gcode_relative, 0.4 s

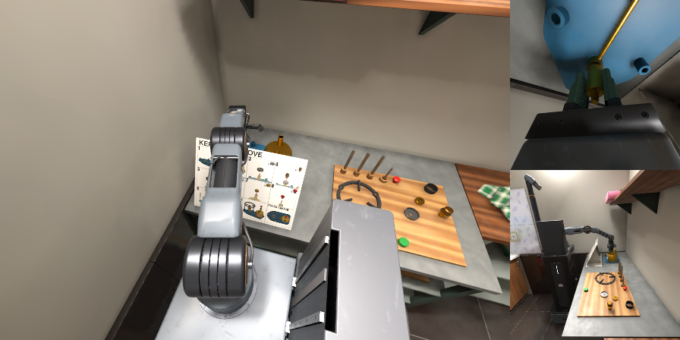R 221 -604 76, 0 0 -100, -60 80 0, 25. Base. Head -75 52. Camera -40 93 835, 16 -59 -79, -97 -26 0

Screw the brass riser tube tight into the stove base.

G91 G1 X-0.2 Y0.1 Z0.9 A0.0 B0.0 C-35.5 S20.7
